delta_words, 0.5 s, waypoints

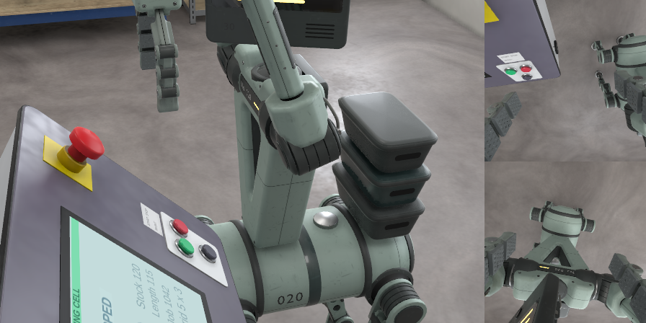R -175 361 1189, 0 100 0, -28 0 96, 116. L -99 361 772, 0 100 0, -28 0 96, 116. Camera 1659, 1 52 86, 100 -1 0

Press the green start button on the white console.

L right 16 down 11 near 17 tipaway 1 ccw 3 tipleft 6 close 40
